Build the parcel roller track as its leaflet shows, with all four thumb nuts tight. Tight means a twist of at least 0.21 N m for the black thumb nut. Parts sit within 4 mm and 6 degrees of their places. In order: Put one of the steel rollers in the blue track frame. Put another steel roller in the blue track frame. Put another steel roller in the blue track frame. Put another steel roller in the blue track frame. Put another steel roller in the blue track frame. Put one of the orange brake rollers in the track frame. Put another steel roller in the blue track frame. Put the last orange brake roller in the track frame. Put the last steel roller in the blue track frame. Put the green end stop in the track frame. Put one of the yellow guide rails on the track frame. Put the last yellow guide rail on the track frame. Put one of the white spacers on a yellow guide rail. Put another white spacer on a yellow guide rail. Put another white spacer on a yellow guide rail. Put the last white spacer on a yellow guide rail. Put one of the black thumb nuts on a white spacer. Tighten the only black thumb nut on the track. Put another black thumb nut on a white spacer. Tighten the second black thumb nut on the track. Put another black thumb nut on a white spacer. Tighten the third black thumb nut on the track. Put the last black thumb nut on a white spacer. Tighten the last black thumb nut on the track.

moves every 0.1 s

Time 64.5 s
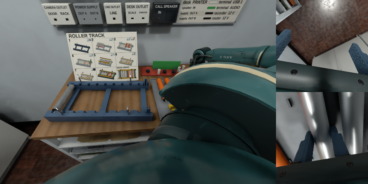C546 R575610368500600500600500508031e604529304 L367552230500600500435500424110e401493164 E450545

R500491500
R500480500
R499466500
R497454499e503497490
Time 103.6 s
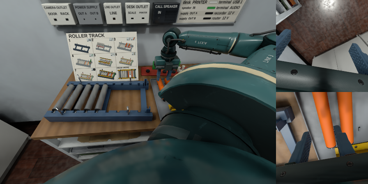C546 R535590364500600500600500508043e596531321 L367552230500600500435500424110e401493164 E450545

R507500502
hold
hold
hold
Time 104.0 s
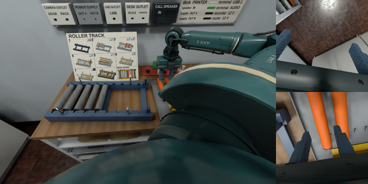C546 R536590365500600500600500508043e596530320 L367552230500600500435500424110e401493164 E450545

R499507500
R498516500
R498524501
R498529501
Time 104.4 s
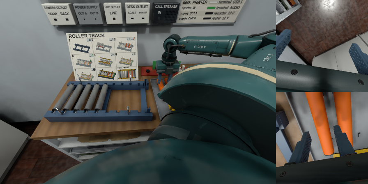C546 R536598365500600500600500508043e596530321 L367552230500600500435500424110e401493164 E450545

R499529501
R499525501
R500520501
R500516500
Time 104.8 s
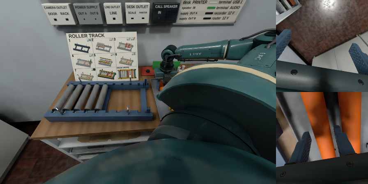C546 R536608365500600500600500508043e594531324 L367552230500600500435500424110e401493164 E450545

R500509500
R500503500
hold
R500500500500500500476
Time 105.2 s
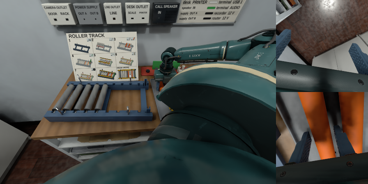C546 R536610365500600500600500508042e593531324 L367552230500600500435500424110e401493164 E450545

hold
hold
hold
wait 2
R500492500
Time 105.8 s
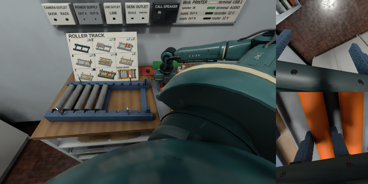C546 R536610365500600500600500508031e593531324 L367552230500600500435500424110e401493164 E450545

R499482499
R500468499e506501492
R498457499
R489450497
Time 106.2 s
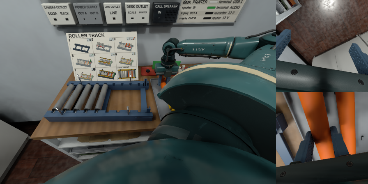C546 R535597365500600500600500508031e595531321 L367552230500600500435500424110e401493164 E450545

R479450493500501500500
R464464488
R451479484500501500500
R445492483500502500500
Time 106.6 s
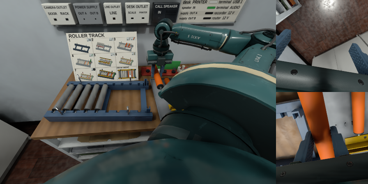C546 R523582361500600501600500507031e589534330 L367552230500600500435500424110e401493164 E450545

R443499483
R443502483499501500500
R443501483499502500500e449515533
R443500482e445510528
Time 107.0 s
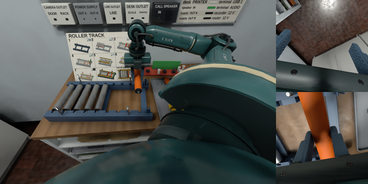C546 R499581354501600500600499504031e568541346 L367552230500600500435500424110e401493164 E450545

R443499482501501501500e444510522
R443500482501501501500e441510518 Le500500500
R446503483499502500500
R457511487496501500500
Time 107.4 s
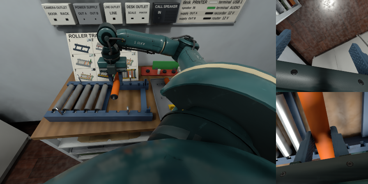C546 R471582345501600500600499501031e543545354 L367552230500600500435500424110e401493164 E450545

R471520491493501501500
R487522496493501501500
R497518499495500500500
R501509500
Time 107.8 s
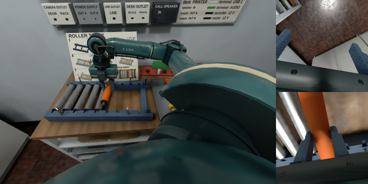C546 R463591342501600491600499501031e536549354 L367552230500600500435500424110e401493164 E450545

R501503500499500500500
hold
hold
R500505501
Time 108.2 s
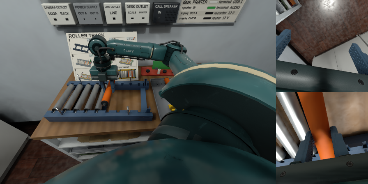C546 R463592342501599490600499501031e536550354 L367552230500600500435500424110e401493164 E450545

R500512501500500501500
R501516501
R501515501
R500513502
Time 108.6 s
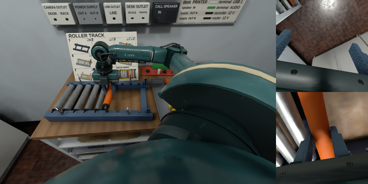C546 R463598343500599490600500501031e537552353 L367552230500600500435500424110e401493164 E450545

R500510504
R500508502502500500500
R500508501505500500500
R500508499507500500500
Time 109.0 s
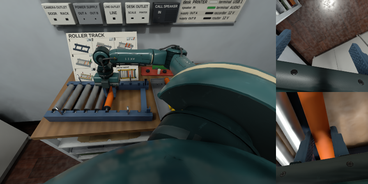C546 R463602344500600492600500500031e538553353 L367552230500600500435500424110e401493164 E450545

R500507498507500500500
R500504498
R500501499
hold
hold
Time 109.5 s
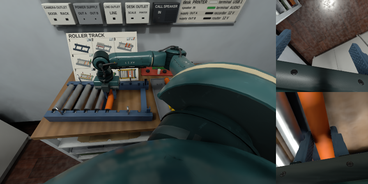C546 R463605343500600500600500500031e537554353 L367552230500600500435500424110e401493164 E450545

R500501500500500500514
R500501500500500500512
R500500500
hold
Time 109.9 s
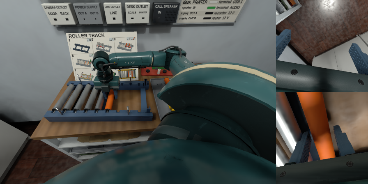C546 R463605343500600500600500501043e537554353 L367552230500600500435500424110e401493164 E450545

R500494500
R500486500
R507475501
R518465503
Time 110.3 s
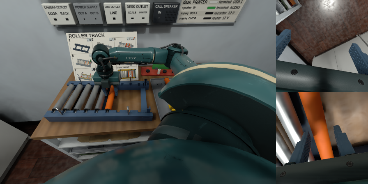C546 R464599344500600500600500500043e538552353 L367552230500600500435500424110e401493164 E450545

R534467506500499500500
R551482509
R561495511
R564500511
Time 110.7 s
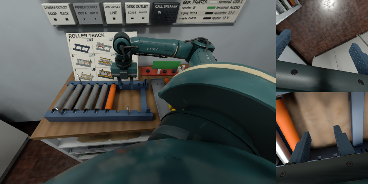C546 R488590348499600500600501501043e559545350 L367552230500600500435500424110e401493164 E450545

R565501511500499499500
R564501512
R565500512499499500500
R565500511499499500500e548476452
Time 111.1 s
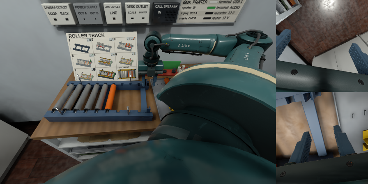C546 R517590353500600500600500503043e586534333 L367552230500600500435500424110e401493164 E450545

R564499511e540480451
R563500511500499500500e532483452
R564500511e525485454
R565500511500499499500e520489457
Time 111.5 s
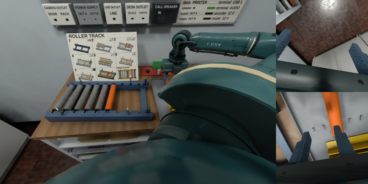C546 R545590358499600500600501504043e601527312 L367552230500600500435500424110e401493164 E450545

R564500511
R563500512
R565499512501499499500
R564499511e506501479
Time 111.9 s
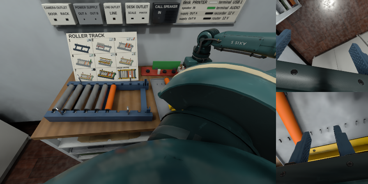C546 R573590363500600500600500505043e606523297 L367552230500600500435500424110e401493164 E450545

R564499512500499500500e504504486
R565499512e502503493
R565499512500499499500e501504498
R565499511e500504504
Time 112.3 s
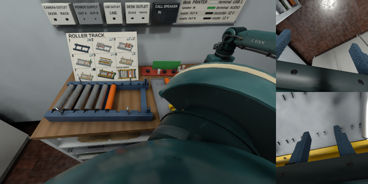C546 R602589368500600500600500506043e607525293 L367552230500600500435500424110e401493164 E450545

R561500511500499499500e499506509
R555500510
R544500509500499499500
R531500506
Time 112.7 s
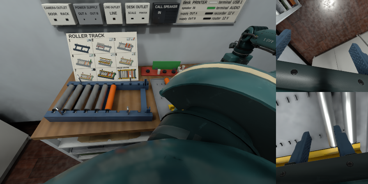C546 R624589371500600500600500507043e606528298 L367552230500600500435500424110e401493164 E450545

R517500504501499499500
R506500502
R501500501
hold
hold
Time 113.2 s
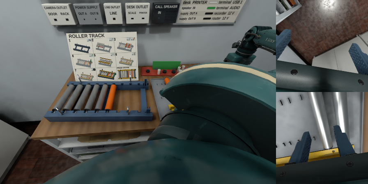C546 R627590372500600500600500508043e606528300 L367552230500600500435500424110e401493164 E450545

R499508501
R499517501
R499525501
R499529500
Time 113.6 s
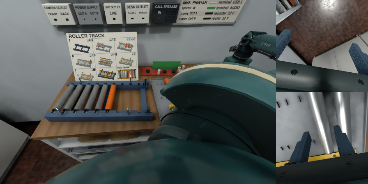C546 R627596372500600500600500508043e606530301 L367552230500600500435500424110e401493164 E450545

R500529500e500513503
R500526500e500512505
R500522500e500510504
R500516500500500500500
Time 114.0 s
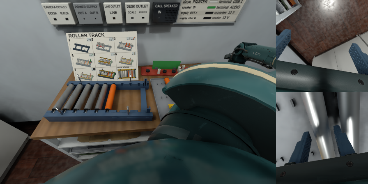C546 R627607372500600500600500508043e606535302 L367552230500600500435500424110e401493164 E450545

R500509500
hold
hold
R500500500500500500476
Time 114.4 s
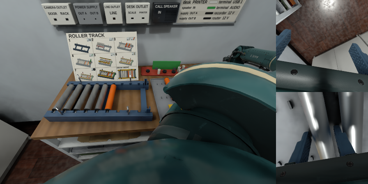C546 R627610372500600500600500508043e605536303 L367552230500600500435500424110e401493164 E450545

hold
hold
hold
hold
hold
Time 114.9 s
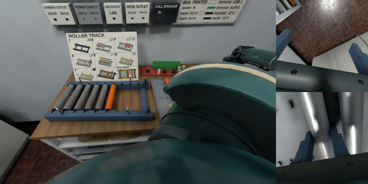C546 R627610372500600500600500508031e605536303 L367552230500600500435500424110e401493164 E450545

R500491500
R500481500
R499466500
R496454500
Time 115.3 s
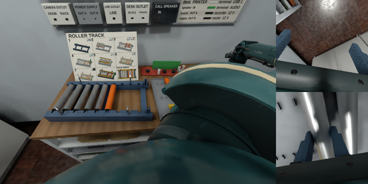C546 R627604372500600500600500508031e605532301 L367552230500600500435500424110e401493164 E450545

R485450497e502484489
R470454494e502483484
R456469491500501500500e502484484
R444485489e502490485
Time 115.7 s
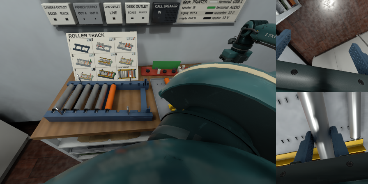C546 R614583370501600500600499507031e606525295 L367552230500600500435500424110e401493164 E450545

R439496488
R437500487499501501500
R436501486
R437501487500501501500e499499504
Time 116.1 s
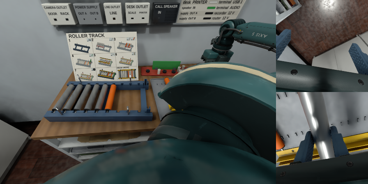C546 R588582365501600500600499506031e606521292 L367552230500600500435500424110e401493164 E450545

R437501488500501501500e498502511
R437501489500501501500e496502518
R436501489
R436500489
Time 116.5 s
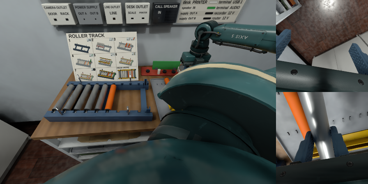C546 R564583360501600500600499505031e605522299 L367552230500600500435500424110e401493164 E450545

R438499488500501501500
R438499488e485510539
R437500488499501501500e479515546
R438500488e473519549
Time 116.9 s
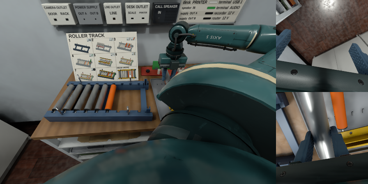C546 R533583354500600500600500504031e598526316 L367552230500600500435500424110e401493164 E450545

R439500488500501500500
R438500488
R438500488
R439500488500501501500
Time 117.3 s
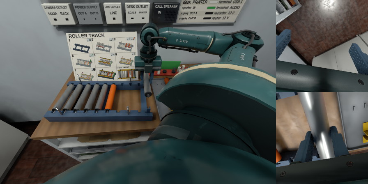C546 R510583350501600500600499503031e580537338 L367552230500600500435500424110e401493164 E450545

R439500487
R440501487500501500500e436523529
R449508489497501500500
R461515492494500501500
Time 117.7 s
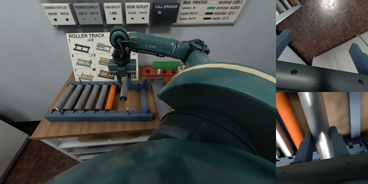C546 R481585344501600498600499501031e553548351 L367552230500600500435500424110e401493164 E450545

R479519495493500501500
R493517498494500500500
R500510500496500500500
hold
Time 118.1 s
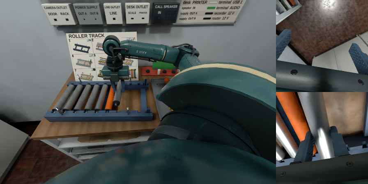C546 R475592343501599490600499501031e549552352 L367552230500600500435500424110e401493164 E450545

R500499500
hold
R500500500
R501506500
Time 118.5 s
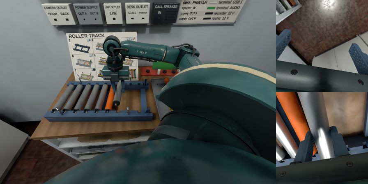C546 R475592343500599490600500501031e549552352 L367552230500600500435500424110e401493164 E450545

R501512499
R500515499
R500516500
R500513502
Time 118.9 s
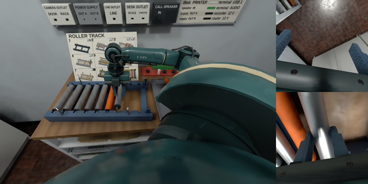C546 R476599342501599489600500501031e550554351 L367552230500600500435500424110e401493164 E450545

R500510504501500500500
R500508503503500500500
R500507501505500501500
R500507499506500501500
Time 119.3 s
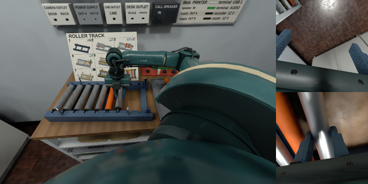C546 R476603344500600495600500501031e550555351 L367552230500600500435500424110e401493164 E450545

R500507498507500500500
R500504498
R500501499
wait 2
R500501500500500500514
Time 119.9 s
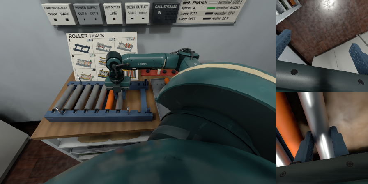C546 R476605343500600500600500501031e550556351 L367552230500600500435500424110e401493164 E450545

R500500500500500500512
hold
hold
R500495501
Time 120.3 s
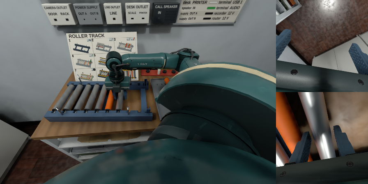C546 R476605343500600500600500501043e550556351 L367552230500600500435500424110e401493164 E450545

R500486501
R506475502
R516465504
R531468509500499500500
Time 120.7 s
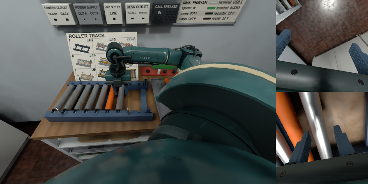C546 R478597344500600500600500501043e553552351 L367552230500600500435500424110e401493164 E450545

R547483514500498500500
R558495518
R561500519499498499500
R561500519
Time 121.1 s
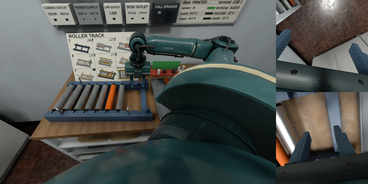C546 R502590351500600500600500504043e576540341 L367552230500600500435500424110e401493164 E450545

R561500519500498500500e547469459
R561500519e538472458
R561499519500499500500
R559499518500498499500
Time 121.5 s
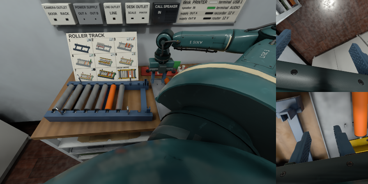C546 R529590360499600500600501506043e594526322 L367552230500600500435500424110e401493164 E450545

R552500516
R542501513
R529500509500499500500
R516500505
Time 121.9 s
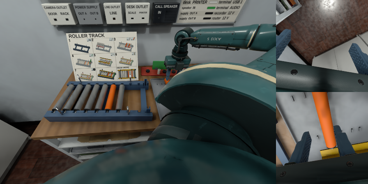C546 R546590365500600500600500507043e599521312 L367552230500600500435500424110e401493164 E450545

hold
R501500501
hold
hold
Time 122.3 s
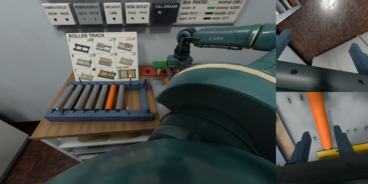C546 R549590366500600500600500508043e599521312 L367552230500600500435500424110e401493164 E450545

R499508500
R498516500
R498524499e498506506
R499529499
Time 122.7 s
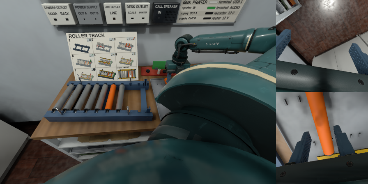C546 R549598366500600500600500508043e599522313 L367552230500600500435500424110e401493164 E450545

R500528500
R500526500
R500521500
R500516500
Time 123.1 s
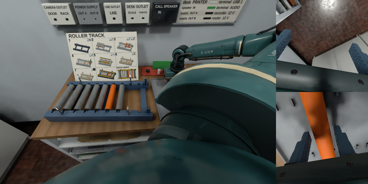C546 R549609366500600500600500508043e597523317 L367552230500600500435500424110e401493164 E450545

R500509500
R500503500
hold
R500500500500500499476
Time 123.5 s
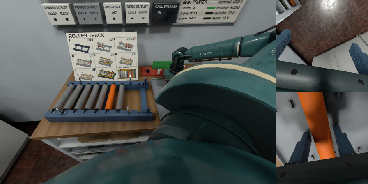C546 R549610366500600500600500508043e597524318 L367552230500600500435500424110e401493164 E450545

hold
hold
hold
hold
hold
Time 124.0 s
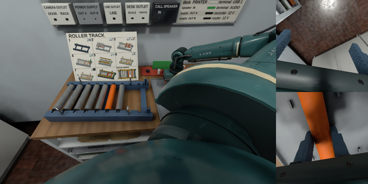C546 R549610366501600500600499508031e596524318 L367552230500600500435500424110e401493164 E450545

R500492500
R500482499
R499468499
R497457499e506498489
